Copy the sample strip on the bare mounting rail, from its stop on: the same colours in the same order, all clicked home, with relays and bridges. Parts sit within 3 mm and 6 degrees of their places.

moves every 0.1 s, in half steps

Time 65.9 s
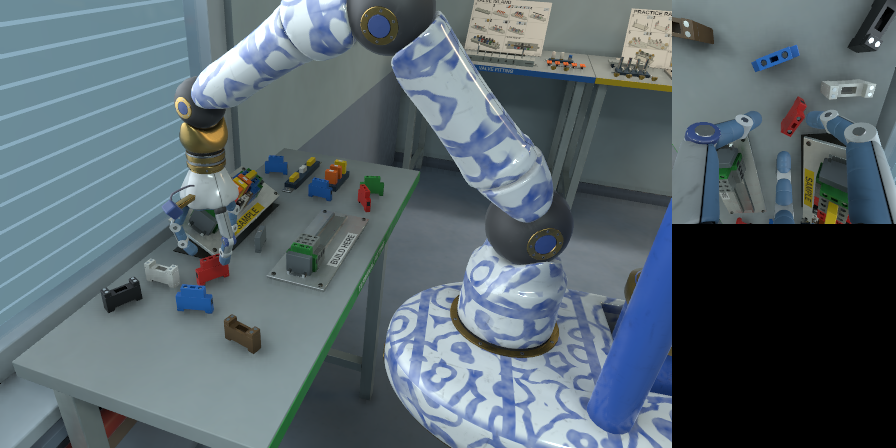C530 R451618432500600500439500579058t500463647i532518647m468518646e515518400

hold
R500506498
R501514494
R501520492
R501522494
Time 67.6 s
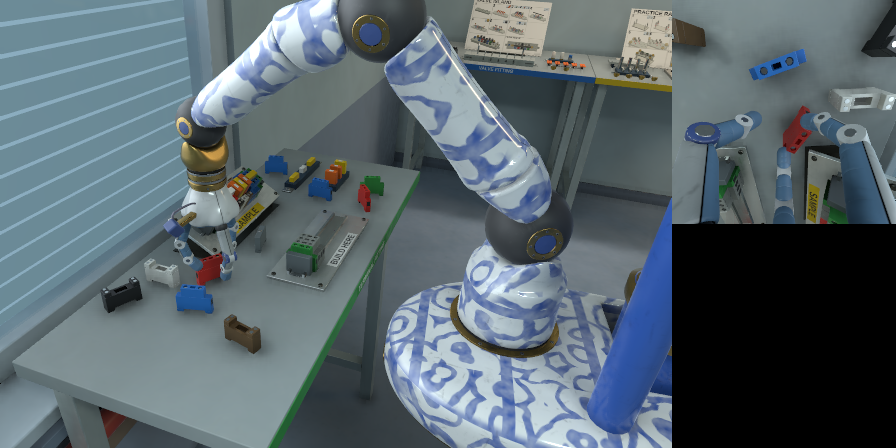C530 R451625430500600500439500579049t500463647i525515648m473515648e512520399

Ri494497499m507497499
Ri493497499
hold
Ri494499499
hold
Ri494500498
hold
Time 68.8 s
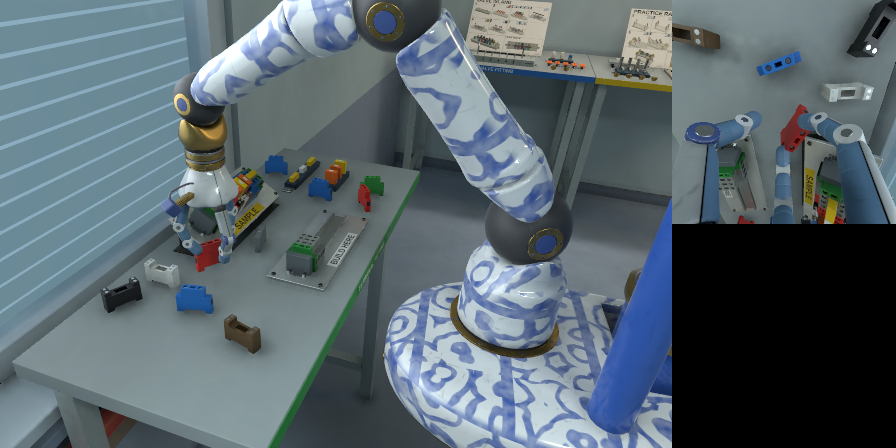C530 R451613430500600500439500579046t500463647i524513648m474513648e517516399

R517418512498476500500
R532442524498452498500
R543468533500438498500
R546486535500434498500e533482516
R546496535500432498500e529484515
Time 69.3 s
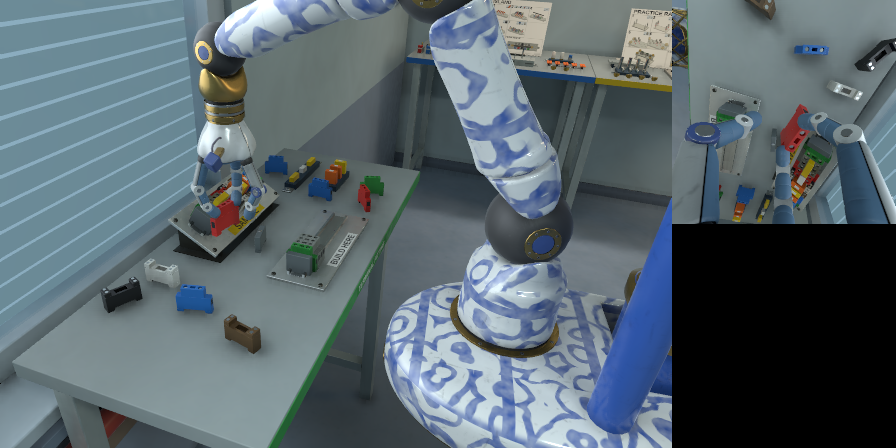C530 R460599437500600500411500545046t500463647i524513648m474513648e528509403

R547500533500430498500e530486517
R549500533500430500500e530486517
R548498535500432500500
R548498535500432498500
R546500535500432498500
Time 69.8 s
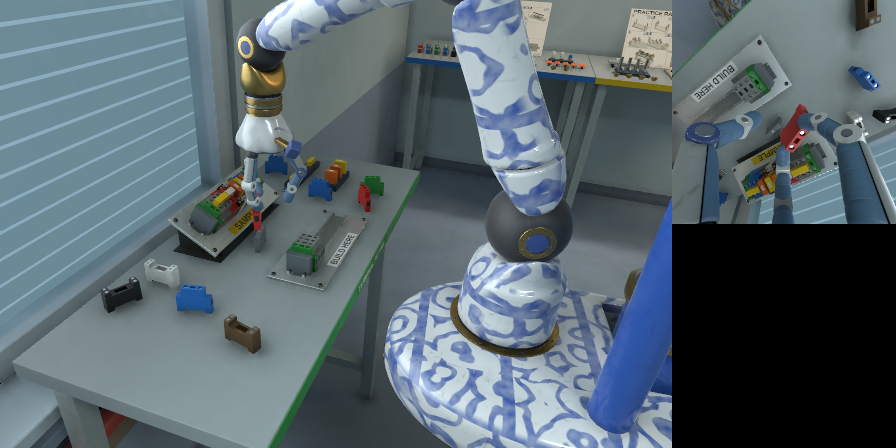C530 R473599447499600500402499480046t500463647i524513648m474513648e536505408

R547500533500430498500
R547500533500430500500
R548500535500432500500
R548502535500432498500
R546506535500430498500
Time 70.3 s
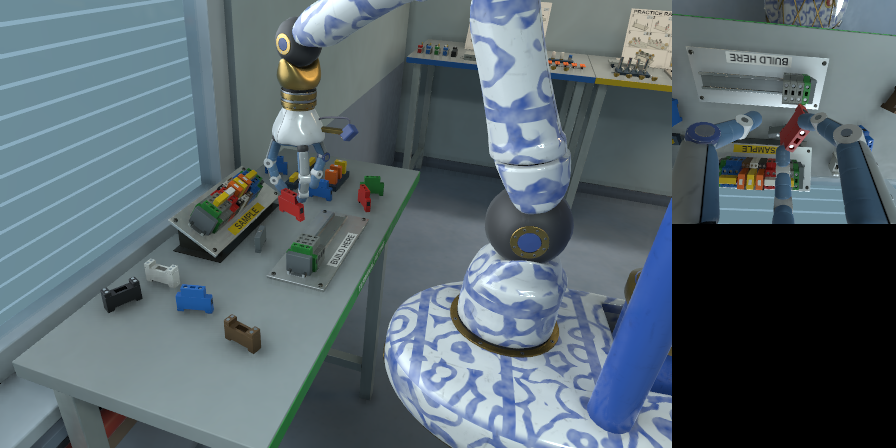C530 R486599457499600499435499424046t500463647i524513648m474513648e543503411

R545516531500434500500
R534548522500454500500
R519578512500474498500
R508580505
R504564500502498500500
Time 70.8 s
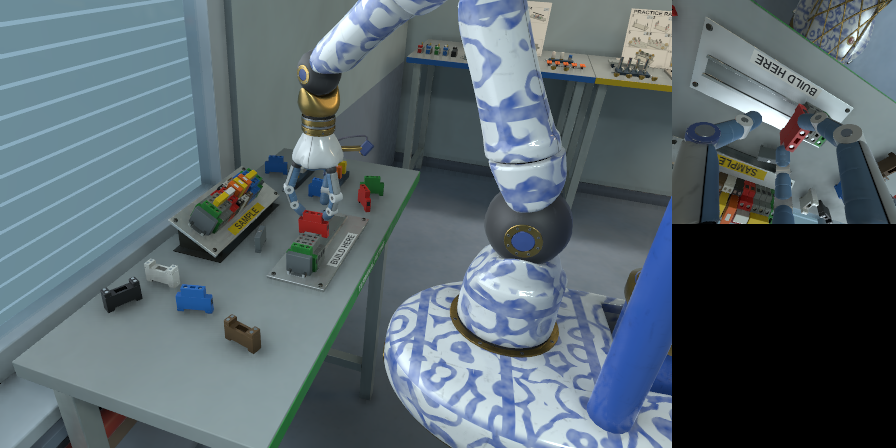C530 R493614463500600499468499405046t500463647i524513648m474513648e540505416

R502536500
R500512500
hold
hold
hold
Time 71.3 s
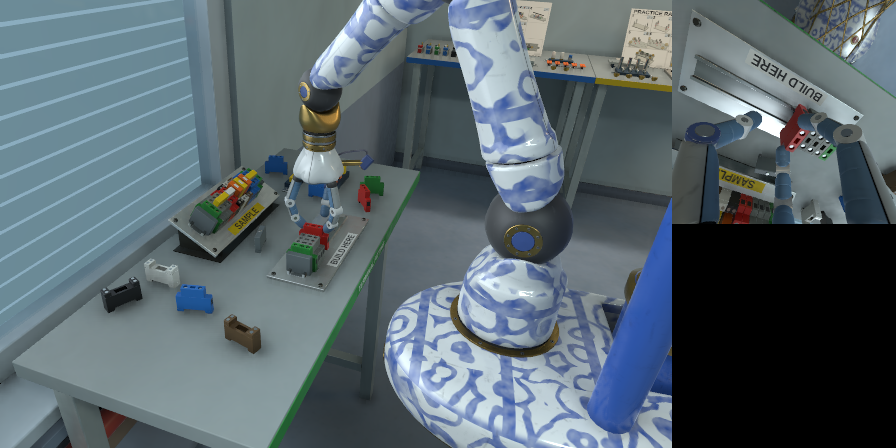C530 R493619463500600500468500405046t500463647i524513648m474513648e538506418

hold
R500502498494500503500
R498506496487500507500
R498508496489500507500
R499510494
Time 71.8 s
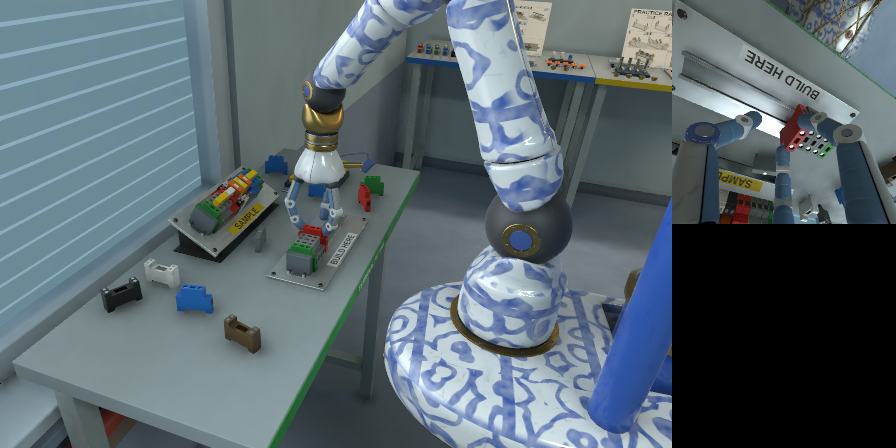C530 R493620462496600493468492406046t500463647i524513648m474513648e538507420

R499510494500500500500
R500510498
R500510500
R500510500
hold
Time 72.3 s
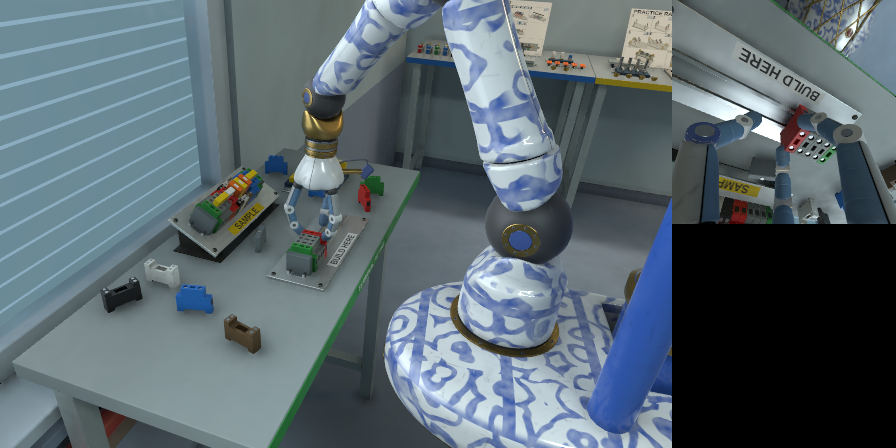C530 R492623461496600493468492406046t500463647i524512648m474513648e536507420

hold
R500498500
R500492500
R500492500
hold
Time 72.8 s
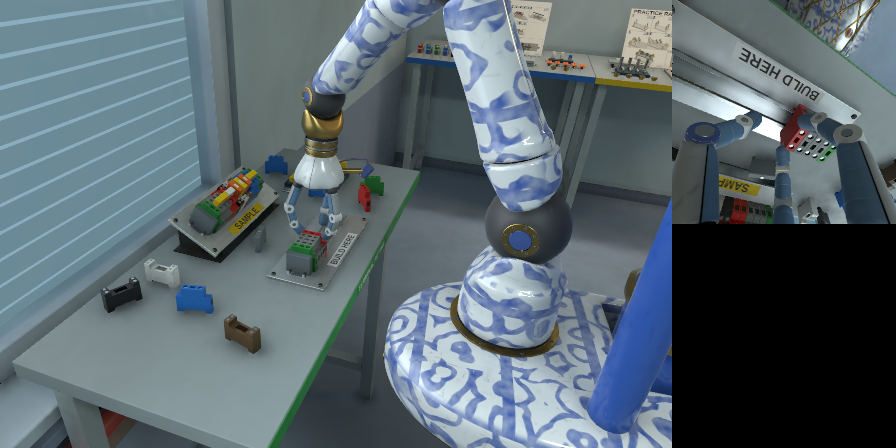C530 R492622461496600493468492406046t500463647i524513648m474513649e537507420

hold
R500498500i496500499m505499499
R500500500i498500500m502500500
Rt500499500i501500500m499500500
R502496502t500498500i501501500m499501500
R507478511500506500500t500497500i502501500m498501500
R515462526500514500500t500497500i502502500m498502500
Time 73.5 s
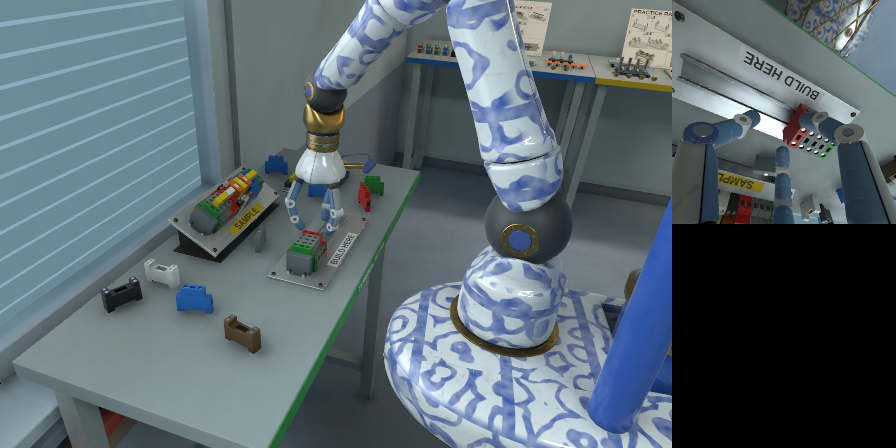C530 R493619463496600494465493407051t500461647i526514649m472514649e538507420

R532466556502528498500t500495500i506504499m495504499e510498501
R549480584502544496500t500498500i507505498m494505498e498506514
R558490595502550496500t500501500i505504499m496503498e493510527
R560496597504550496500t500503500i502502499m499502499
R558500597504552496500t500504500
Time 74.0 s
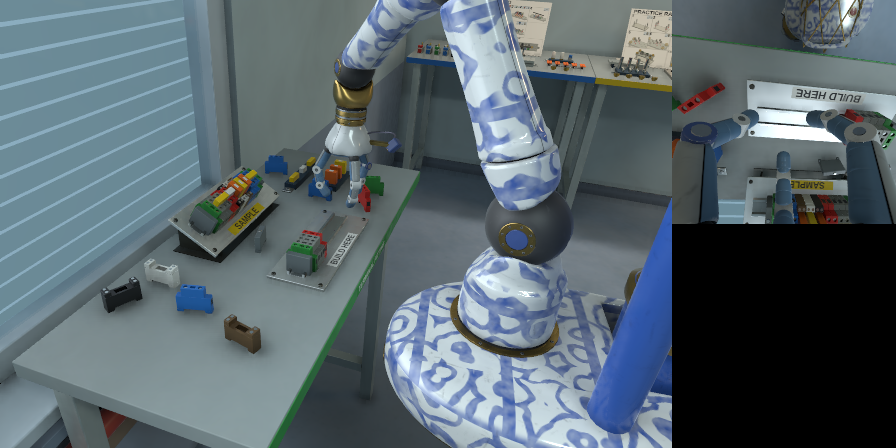C530 R507615487497600497429496430061t500460647i532518647m467519647e538508425

R558502597504552496500t500504500m501500500
R558502597502550496500
R556504595503548494500
R548512580502542496500
R536518558504530498500
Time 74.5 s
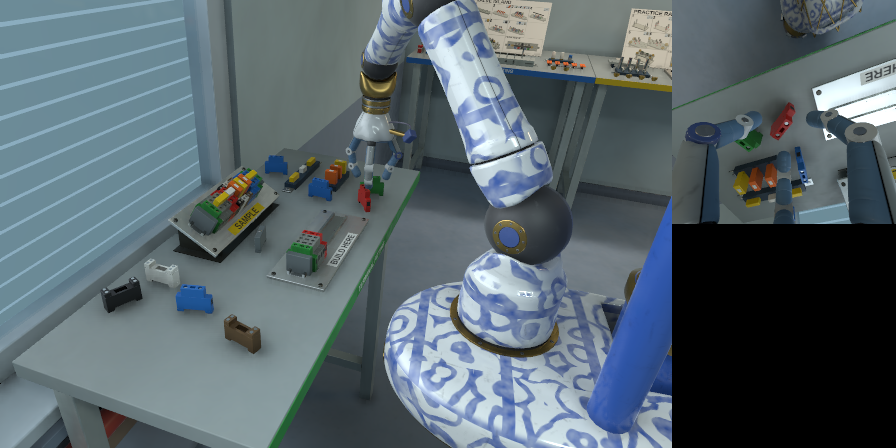C530 R521617511499600499406499467058t500463647i532518647m468518647e534517440

R519512530504516498500
hold
hold
R500498500500500500500
hold
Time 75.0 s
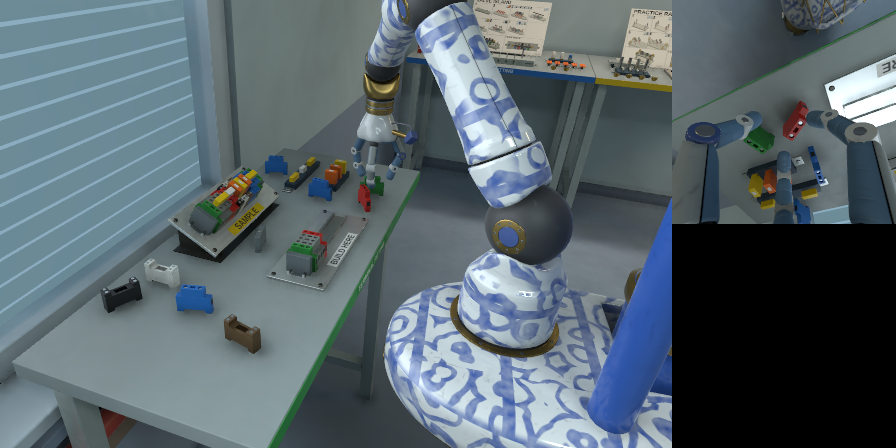C530 R523618514500600500404500471058t500463647i532518647m468518647e533519443

R500500500
hold
R498508498
R496516498
R496520500
R500522500
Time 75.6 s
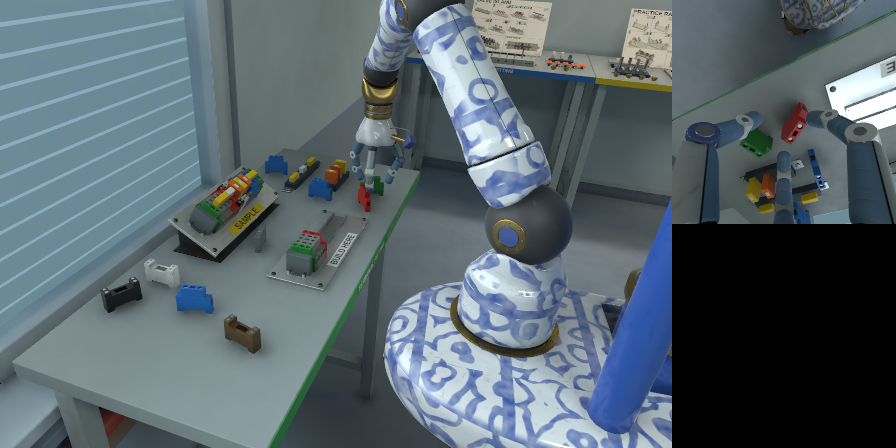C530 R522621514500600500404500471058t500463647i532518647m468518647e532520443

R500520500e490508503
R500516500
hold
R500502500
hold
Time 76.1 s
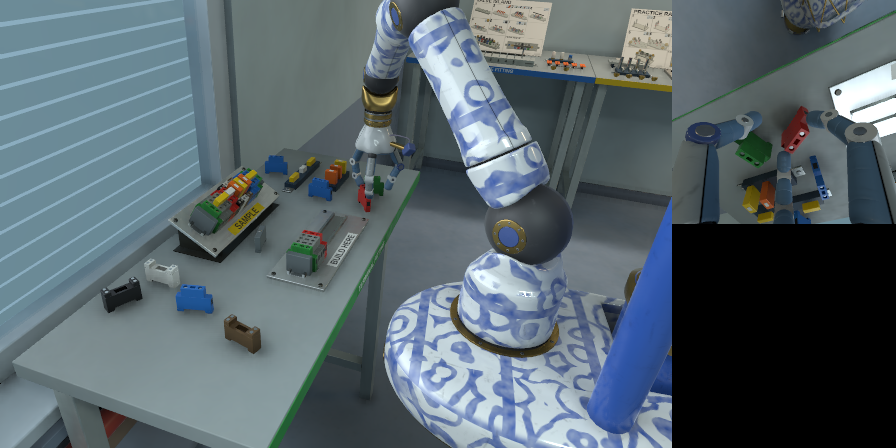C530 R522624514500600500404500471058t500463647i532518647m468518647e531521444

hold
hold
Ri495498501m505497500
Ri496498501m504498501
Ri496498501m504498501
Ri495497501m505497501
